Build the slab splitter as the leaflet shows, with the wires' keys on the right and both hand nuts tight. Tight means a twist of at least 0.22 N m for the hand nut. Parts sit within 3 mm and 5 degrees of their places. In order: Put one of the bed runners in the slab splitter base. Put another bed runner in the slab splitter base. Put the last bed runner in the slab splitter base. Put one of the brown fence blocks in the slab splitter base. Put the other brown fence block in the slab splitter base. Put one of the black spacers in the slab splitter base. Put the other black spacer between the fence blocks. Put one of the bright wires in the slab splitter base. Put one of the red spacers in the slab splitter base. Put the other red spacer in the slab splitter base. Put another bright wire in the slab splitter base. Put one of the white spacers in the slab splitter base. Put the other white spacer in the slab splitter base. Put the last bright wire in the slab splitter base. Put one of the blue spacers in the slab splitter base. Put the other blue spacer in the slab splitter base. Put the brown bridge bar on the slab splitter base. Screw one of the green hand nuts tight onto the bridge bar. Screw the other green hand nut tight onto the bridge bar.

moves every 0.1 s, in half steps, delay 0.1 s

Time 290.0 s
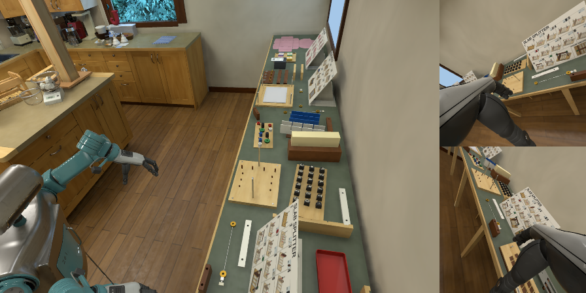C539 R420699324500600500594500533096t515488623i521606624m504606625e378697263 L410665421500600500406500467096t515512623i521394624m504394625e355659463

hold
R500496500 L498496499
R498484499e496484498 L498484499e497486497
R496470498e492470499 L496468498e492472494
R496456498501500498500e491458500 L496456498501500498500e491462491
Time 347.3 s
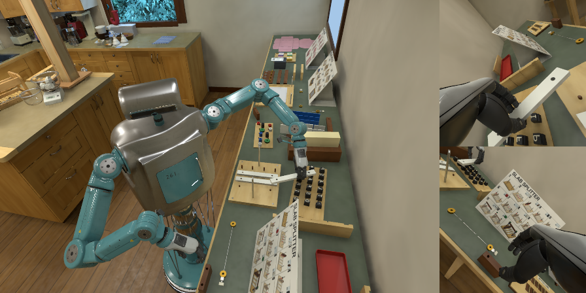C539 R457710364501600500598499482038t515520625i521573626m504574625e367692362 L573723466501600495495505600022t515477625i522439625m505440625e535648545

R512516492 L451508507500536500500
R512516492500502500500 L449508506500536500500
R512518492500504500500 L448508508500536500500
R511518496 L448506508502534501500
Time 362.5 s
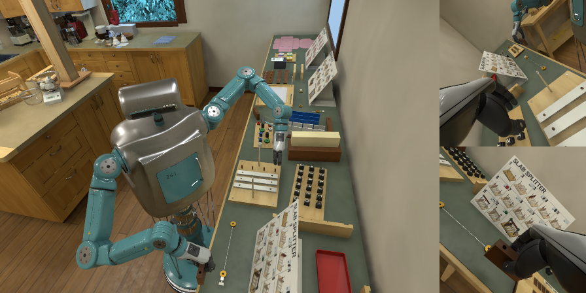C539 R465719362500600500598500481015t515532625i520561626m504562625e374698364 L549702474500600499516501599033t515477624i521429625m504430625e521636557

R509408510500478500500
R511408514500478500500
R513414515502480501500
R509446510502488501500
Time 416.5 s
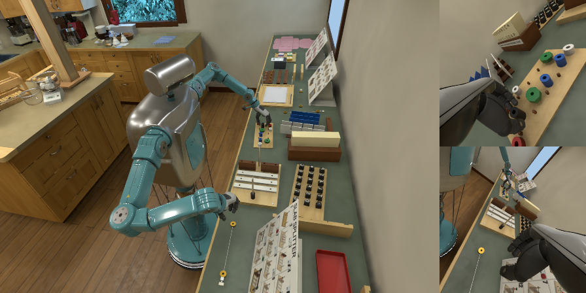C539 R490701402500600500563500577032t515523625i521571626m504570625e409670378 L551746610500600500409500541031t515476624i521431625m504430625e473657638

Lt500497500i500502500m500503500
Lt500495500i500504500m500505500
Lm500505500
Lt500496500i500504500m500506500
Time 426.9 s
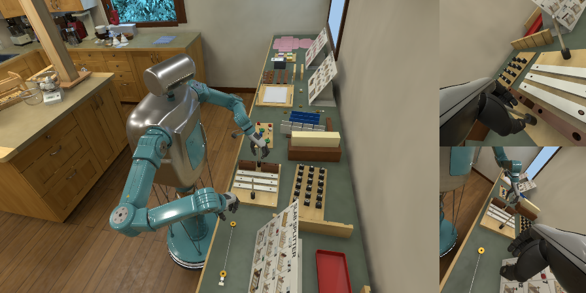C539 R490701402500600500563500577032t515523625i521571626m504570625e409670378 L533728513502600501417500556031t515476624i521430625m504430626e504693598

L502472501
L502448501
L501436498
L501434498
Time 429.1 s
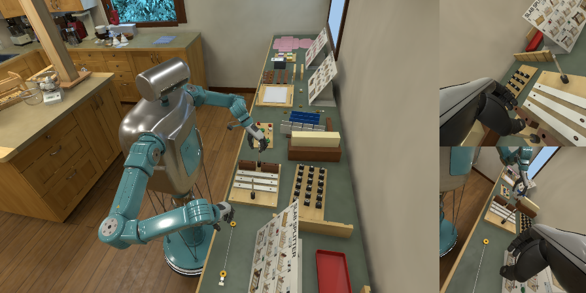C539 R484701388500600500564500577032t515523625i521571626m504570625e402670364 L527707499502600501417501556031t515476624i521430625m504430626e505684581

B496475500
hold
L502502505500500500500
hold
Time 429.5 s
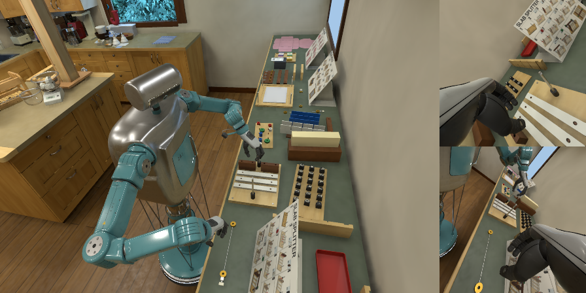C539 R478702376501600500564499577032t515523625i521571626m504570625e397670353 L522707487502600502417500556031t515476624i521430625m504430626e500684570

L500500500
hold
hold
hold
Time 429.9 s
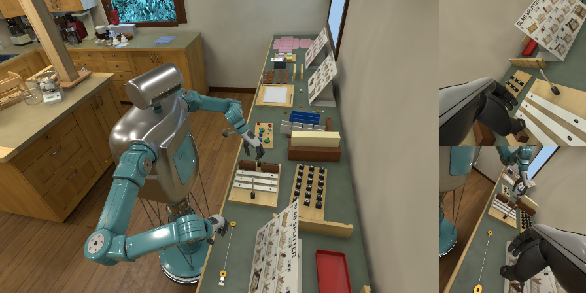C539 R479702377500600500564500577032t515523625i521571626m504570625e397670354 L523707488502600502417500556031t515476624i521430625m504430626e500684570

hold
hold
hold
hold
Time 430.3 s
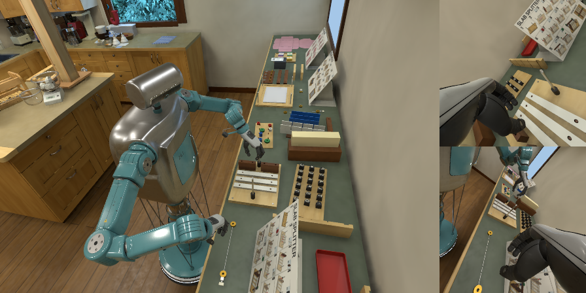C539 R479701377500600500564500577032t515523625i521571626m504570625e397670354 L523707488502600502417500556031t515476624i521430625m504430626e500684570

hold
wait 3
R501502498500502500500t501501500i500499500m500499500 L495498496500502500500
R501510487500512500500t501499500i500501500m500502500 L476494476500514500500t500502500i500498500m500498499
R501520474500524500500 L454488455500528500500
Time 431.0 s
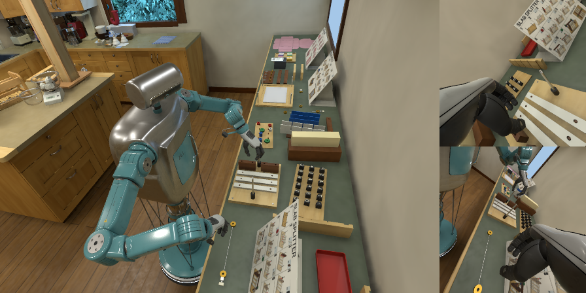C539 R479702377500600500565500576032t515523625i521570626m504570625e397670354 L522707488502600502418500557031t515476624i521430625m504430626e500684570

R500530470500530500500 L446486439500534500500m500498500
R502536475500530500500 L449488433499534502500
R503538479500530500500 L454490431499534502500
R503540484500530500500 L457494430500534500500
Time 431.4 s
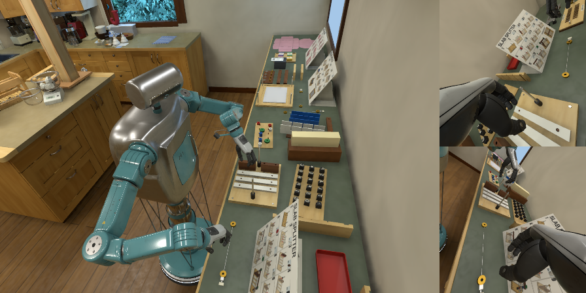C539 R479708371500600500579500561035t515522625i521571626m504572625e393675356 L511704475502600501434500575035t515478624i521428625m504428625e503685561

R501542487500530500500 L460498427500534500500
R501542492498530499500 L463504426499534502500
R502542495500530500500 L467508426499534502500
R503542497500530500500 L468510424497534501500
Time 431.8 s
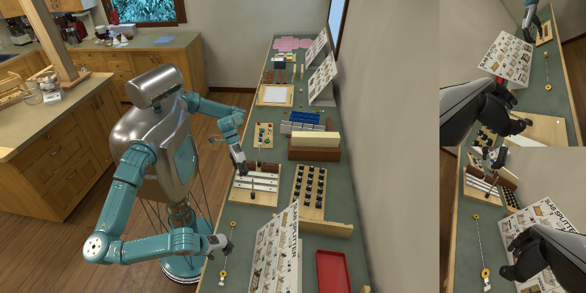C539 R480717369500600500591500542035t515522625i521572626m504572625e390681359 L503704459501600501455500589035t515478624i521428625m504428625e506685548

R502544495500530500500 L471516423497534501500
R502544496500530500500 L474524427500534500500
R503542497500530500500 L476532430500534500500
R503542499498530499500 L477540433497534501500
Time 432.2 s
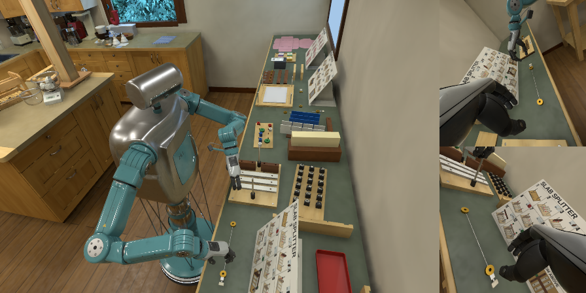C539 R480727368500600500598500520035t515522625i521572626m504572625e387686362 L497708443501600501479499598035t515478624i521428625m504428625e505685535

R503544499498530499500 L481550439497534501500
R503542499500530500500 L487560446497534501500
R503542499500524500500 L491568452499534502500
R502544501500516500500 L492574459500532500500
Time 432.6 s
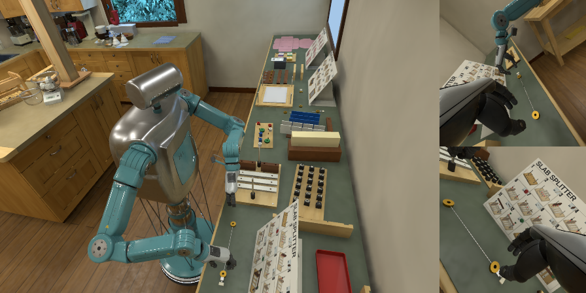C539 R481736368500600500600500499035t515522625i521572626m504572625e385692366 L493720431500600500505500600035t515478624i521428625m504428625e502688525

R500544500500510500500 L493578471498524499500
R498538499 L498582479498516499500
R498524499 L501584487e481524489
L501578492e487516494
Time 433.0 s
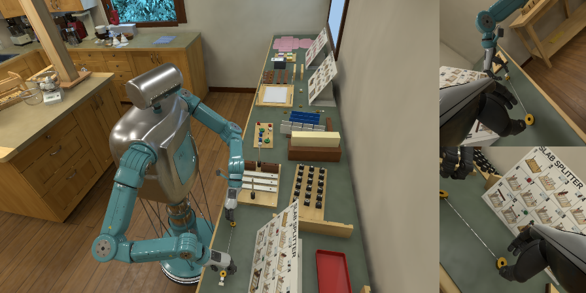C539 R481744368500600500600500492035t515522625i521572626m504572625e385697370 L492737425500600500521500598035t515478624i521428625m504428625e497692519

L499548497e494508499
L500518500
hold
hold
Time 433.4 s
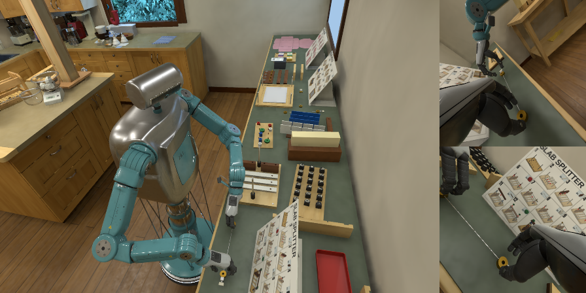C539 R481745367500600500600500492035t515522625i521572626m504572625e385698370 L492745424501600500521500598035t515478624i521428625m504428625e495694518

hold
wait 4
R500508500 L499506497
R499516502 L499514497e502494496
R501520503 L499520497e504492495
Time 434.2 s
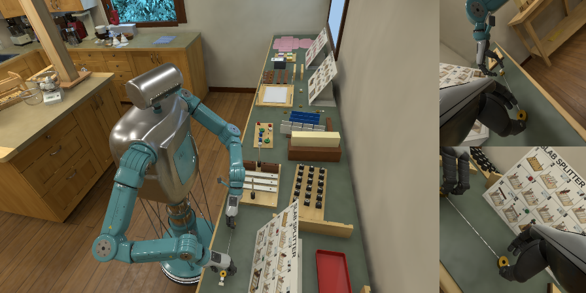C539 R481746367499600500600501492035t515522625i521572626m504572625e385698371 L492746424501600500521500598035t515478624i521428625m504428625e495695518

R501520503 L501520498e503494497
R502520501 L499520497e500498496
R500520500 L499518497e500496496
R500512500
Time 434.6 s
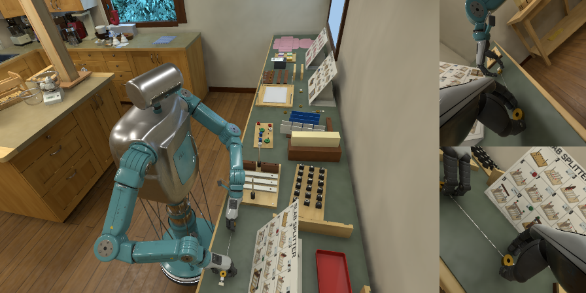C539 R481750368499600500600501492035t515522625i521572626m504572625e385700372 L492750423500600500520500598035t515478624i521428625m504428625e495693517

L500504500
R500502500
hold
Ri500501500
Ri500501499
L502502501
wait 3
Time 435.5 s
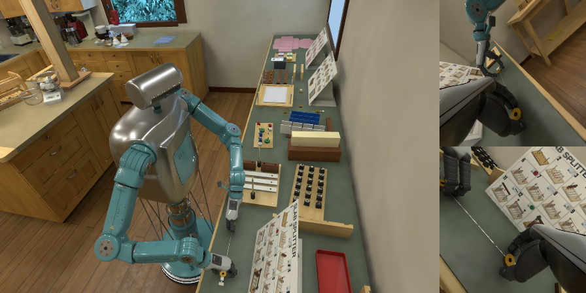C539 R481751368500600500600500492035t515522624i521572625m504572625e385700373 L492751423501600500520500598035t515478624i521428625m504428625e495693517

Rt499499500
Rt499499499
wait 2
R500502500m500499500 L499502502t500501500m500501499
R500504500t500502501i500499501m500497500 L499504502t500497500i500502500m500503500
Rt500504501i500497501m500495500 Lt500495500i500505500m500505500
R498504499500500500500i500496500m500495500
Rt501506500i500494500m500495500 Lt500495500i500505500m500505500
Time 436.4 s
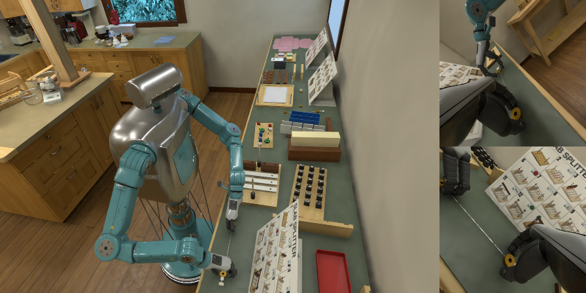C539 R481751368500600500600500492033t515522625i521572626m504570625e385700373 L492751423501600500520500598032t515477624i521430625m504431625e495693517

Rt500506500i500494500m500495500 Lt500495500i500505500m500505500
Rt500507500i500495500m500495500 Lt500495500i500505500m500505500
R503504499i500494500m500495500 Lt500494500i500505500m500505500
Rt500508499i500494500m500495500 Lt500493500i500505500m500505500
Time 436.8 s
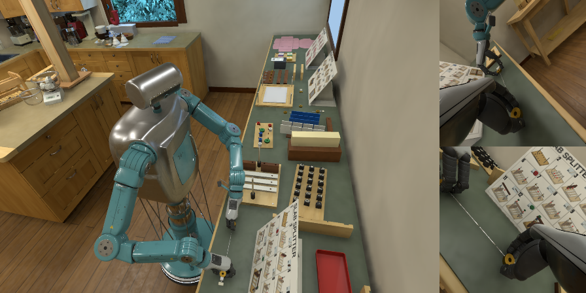C539 R481751368500600500600500492024t515526625i521565626m504564625e385700373 L492751424501600500520500598023t515474625i521436625m504436625e496693517

Rt500503499i500494500m500499500 Lt500493499i500505500m500500499
Rt501509498i500497499m500498499 Lt500495499i500501500m500501499
Rt501517495i499493497m500496498 Lt501489497i500504498m500504498
Rt502524492i499489495m500494497 Lt502482495i499509497m500507498
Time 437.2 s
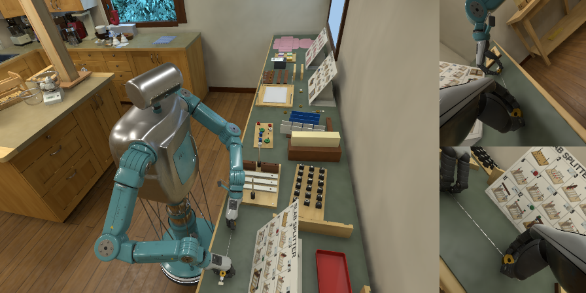C539 R481751368500600500600500493019t515527625i522561626m504561626e385700372 L492751424501600500520500598019t515473625i521439626m504438625e496693517

Rt502524492i499488495 Lt502477492i499513495m500508497
Ri499487495m501493497 Lt502478493
Rt502522493 Lm501508497
R500498500 L501498498
R500490500 L501490498
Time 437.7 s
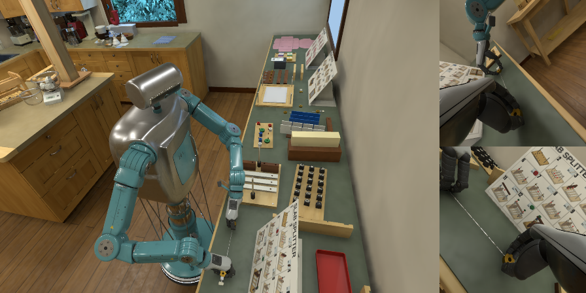C539 R481751368500600500600500492017t515529624i521562625m504561625e385700373 L492751424501600500520500598016t515471625i521441625m504439625e496693517

R503482499 L501482498t501481494i500510496m500507497
R502480501 L498480499t500484495i500508497m500506498
R500480500 L498480499499502502500
R500482500 L500482500
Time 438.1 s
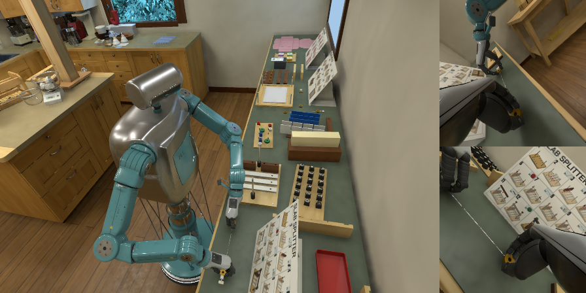C539 R481748368500600500600500493017t514529625i521562625m504561625e385699372 L492748423501600500520500598016t515471625i521441625m504439625e496692517

R500482500 L500482500
R502484501 L498482499t500483495
R500490500 L498488499t500481494i499510496m501507497
Lt501479494i499511496m501508497
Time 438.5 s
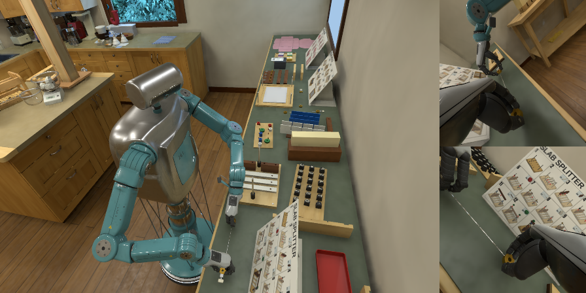C539 R481744368500600500600500492017t514529624i521562625m504561625e385698371 L492744423500600500521500598016t515471625i521440625m504439625e497691518

R500498500 Lt501479493i499512496
Lm500508497
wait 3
Lt500483495i499509497m501507498
Lt499485496i499508497m501506498
hold
Lt499483495i500509497
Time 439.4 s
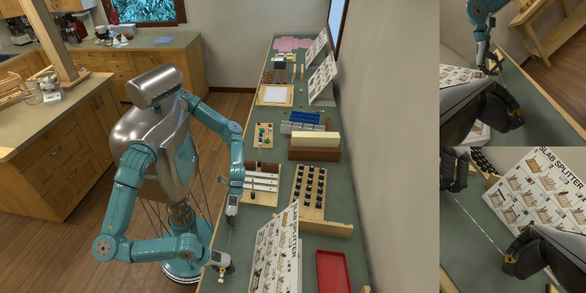C539 R481744368500600500600500493017t514529624i521562625m504561625e385697370 L492744423500600500521500598016t515471625i521441625m504439626e498690518

Lt500481494i500510496m500507497
Lt500479494i500511496m500508497
Lt500478493i499512496
Li499511496
hold
Rt503521494
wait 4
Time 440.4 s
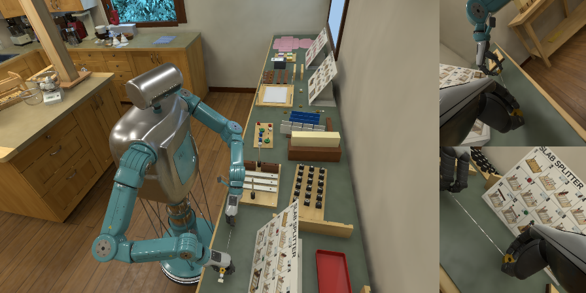C539 R481744368500600500600500493017t515529625i521562625m504561625e385697370 L492744423500600500521500598016t515471625i521441625m504439626e498690518

R500500500
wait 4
R499472502 L499470502
R501442503 L499440502
R502428505 L500428504
R503430508 L504430506
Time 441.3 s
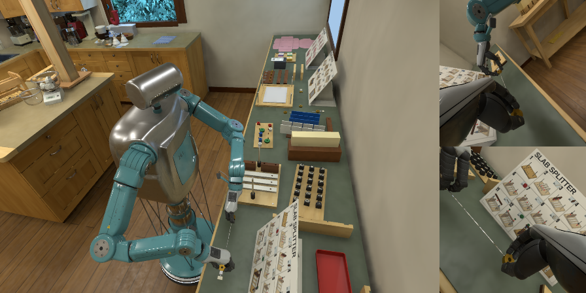C539 R481736368500600500600500492017t515529625i521562625m504561625e385695369 L492736424500600500521500598016t515471625i521441625m504439626e499688518

R503432512 L506432511
R505432518 L506434516e523464512
R509434524 L510434522
R514440528 L514436528500502500500
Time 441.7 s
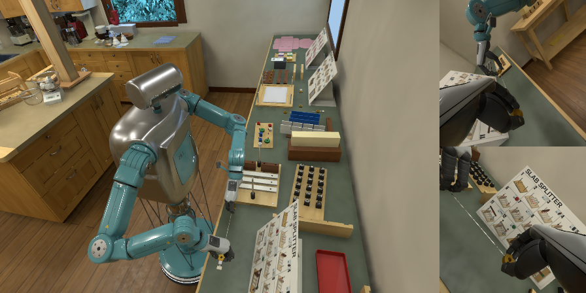C539 R482722371500600500600500492017t515529625i521562625m504561625e387690364 L493722427500600500521500598016t515471625i521441625m504439626e504681520

R517446536 L515444535
R519450541501502498500 L519450541
R522454549 L523456547
R524460554 L525462553500502500500
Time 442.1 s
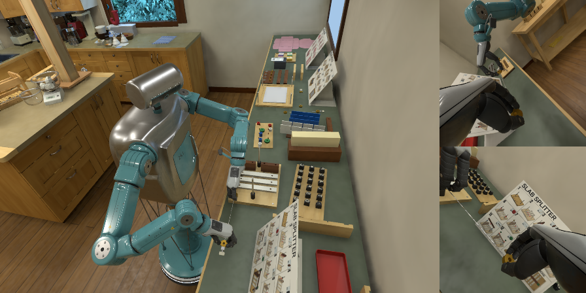C539 R486710379501600500600499492017t515529625i521562625m504561625e394686360 L497710434500600499522501598016t515471625i521441625m504439626e508676527

R525466557 L528468556
R526472560 L529474559
R527478562 L528478561t499479493m501509496
R526482564 L529480563
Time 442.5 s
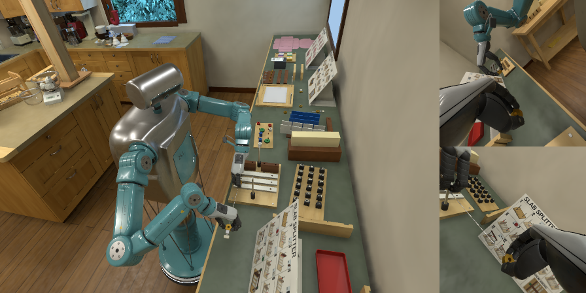C539 R491704391501600500600499491017t515529625i521562625m504561625e407685358 L503703447501600499522501598016t515471625i521441625m504439626e510673538

R528486565 L529486563501502498500
R528488565 L527490562
R526490564 L527494562e495492559
R526492564501502498500 L529496563e494492558
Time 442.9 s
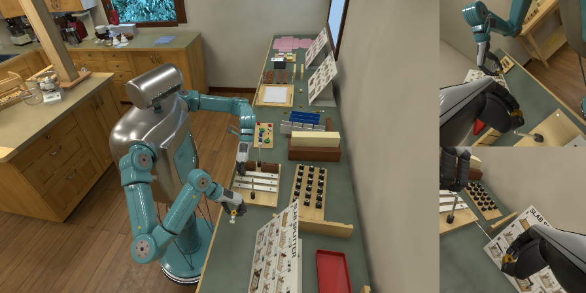C539 R497701404501600500600499491017t515529625i521562625m504561625e424690363 L508700460502600499523500597016t515471625i521441625m505439626e510672550

R526496564e567504532 L529498563e490496557
R527500562e562494528 L529502563
R528500561e559486524 L531502564
R527502562e558486526 L530502566500502500500
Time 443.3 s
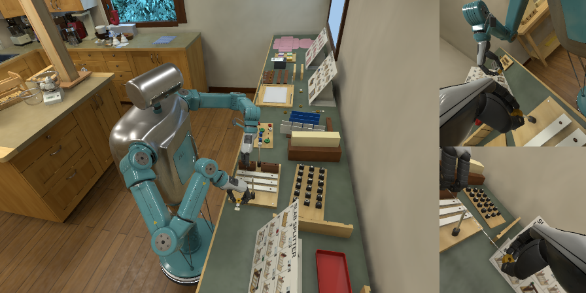C539 R502700418501600500600499490017t515529625i521562625m504561625e439691370 L515700473502600499523500597016t515471625i521441625m505439626e508671562

R527502562e556480527 L530502566
R527504562e553484533 L530506566
R527504562499502497500e551494543 L528508565502502501500
R526506564e550492544 L526510564
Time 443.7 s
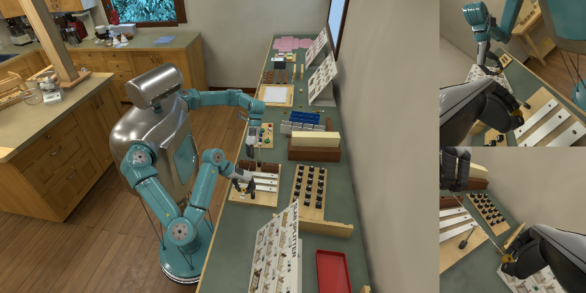C539 R508701432501600500600499490017t515529625i521562625m504561625e451688376 L521701487502600499523501597015t515471625i521441625m505439626e504670573

R526508564e547484541 L528510565
R528510565e543490546 L529512563
R529512563e538500552 L530512561
R527514562e534504552 L528514561
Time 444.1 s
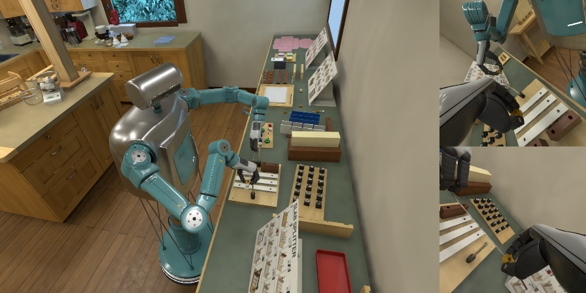C539 R514703445502600499599498489017t515529625i521562625m504561625e461686386 L527703501502600499524500597015t515471625i521441625m505439626e500670582

R524520559 L524522559
R520526553 L521526551
R512518532 L513520530
R504506511
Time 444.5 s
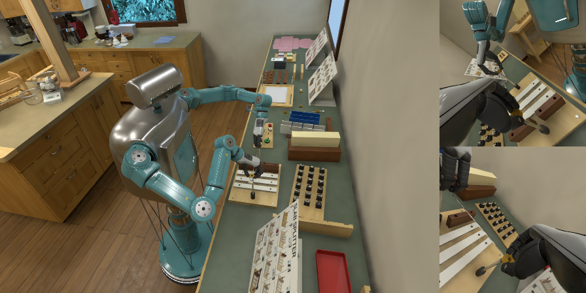C539 R519707457502600499599498490017t515529625i521562625m504561625e467687396 L532708512501600499524500597015t515471625i521441625m505439626e495670588

R500500500
hold
hold
hold
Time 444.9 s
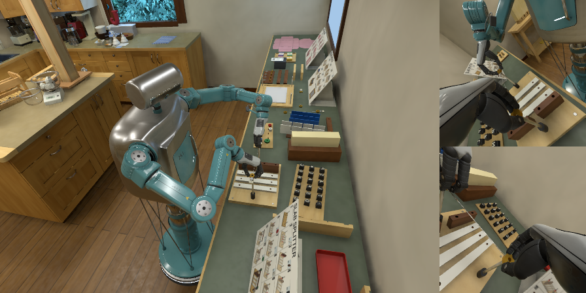C539 R519708457502600499599498490017t515529625i521562625m504561625e468688397 L532708513502600499524500597015t515471625i521441625m505439625e495670589

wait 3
R502502501 L500502500
R502506501 L500504500
R502508501 L500506500
R502506501 L501504498
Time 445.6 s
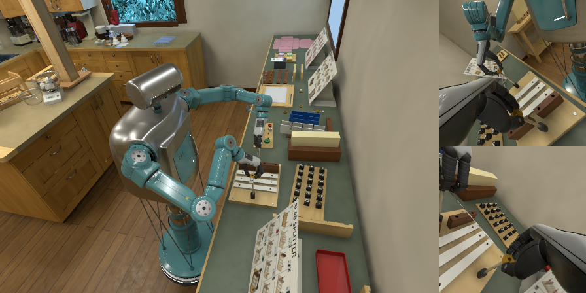C539 R519708457502600500599498490017t515529625i521562625m504561625e467688397 L532708513502600499524500597015t515471625i521441625m505439625e495671589

L501502498
hold
hold
Rt502521493m500492496
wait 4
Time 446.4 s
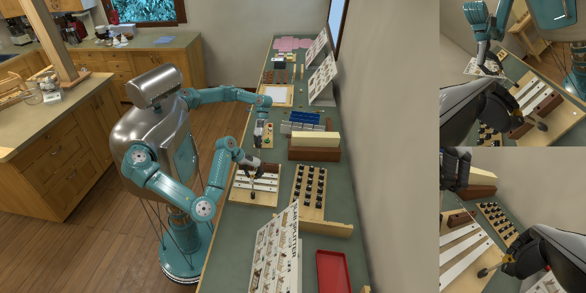C539 R519709457502600500599498490017t515529625i521562625m504561625e467688397 L532709513502600500524500597015t515471625i521441625m505439625e495671589

R500502500 L498504499
R500504500 L498506499
R500506500 L500508500
R500508500 L500508500
R500508500 L501508498
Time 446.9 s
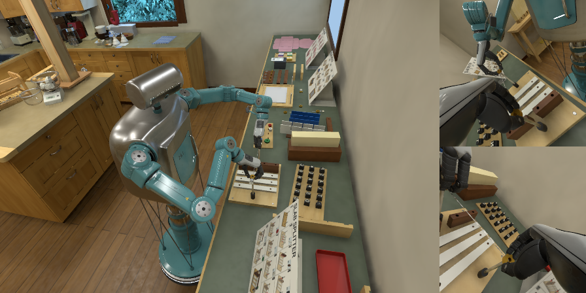C539 R519710457502600500599498490017t515529625i521562625m504561625e467689397 L532710513502600499524500597015t515471625i521441625m505439625e495671589

R500506500 L501508498
R500506500 L500508500
R500508500 L498508499
hold
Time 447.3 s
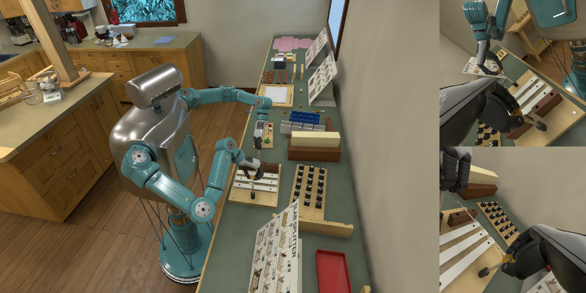C539 R519711458502600500599498490017t515529625i521562625m504561625e466690397 L532711513502600499524500597015t515471625i521441625m505439625e495672589

L500506500500502500500
hold
hold
hold
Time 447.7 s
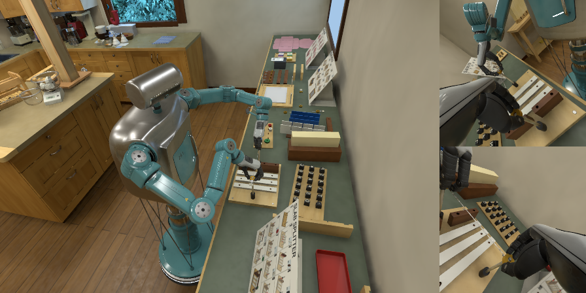C539 R519712457502600500599498490017t515529625i521562625m504561625e466690397 L532711513502600499524500597015t515471625i521441625m505440625e494672589

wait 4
R500508500 L500512500
R500514500 L500520500
R501518498 L500526500
R503518499 L500532500
R503518499 L500534500
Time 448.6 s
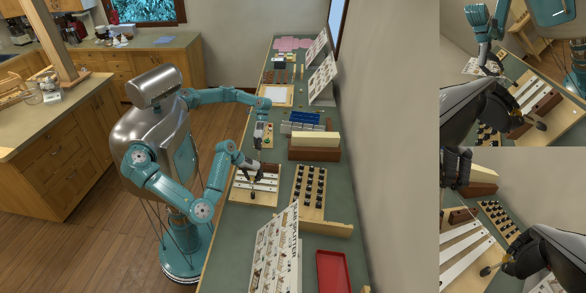C539 R519714457502600500599498490017t515530625i521562625m504561625e465691397 L532713513502600499524501597015t516471625i521442624m505440624e494672589

R501518498 L503528499
R498516499 L500516500t496478493i500509497
R499516497 L500514500
R501510498 L500510500
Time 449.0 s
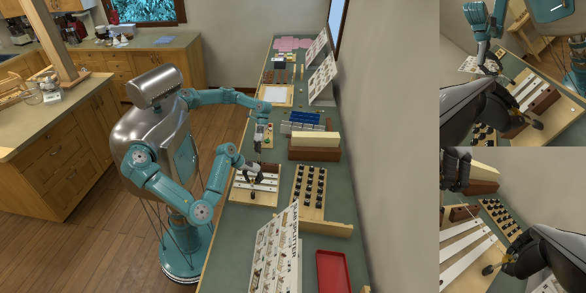C539 R519718457502600500599498490017t515529625i521562625m504561625e464693397 L532718513502600499524501597015t517471625i521442624m504440625e494675588

hold
hold
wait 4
Rt501521493m500493497
R501502498 L500502500
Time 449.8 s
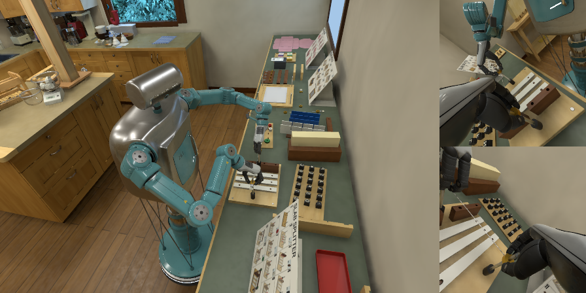C539 R519719457502600500599498490017t515529625i521562625m504561625e463693396 L532719513502600499524500597015t517471625i522442625m504440625e494675588

R500508500 L500508500
R500516500 L500516500
R501518498 L500522500t495479493i499508497
R501520498 L500522500
